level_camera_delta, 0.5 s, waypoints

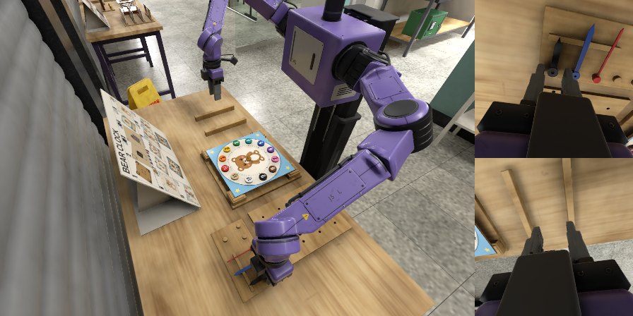R -102 512 858, 0 100 0, -47 0 88, 40. L 67 613 184, 0 100 0, -47 0 88, 30. Base. Camera 646, -1 73 69, 100 2 0

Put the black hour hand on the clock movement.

R500500500 L501506500500500500481 B500500500
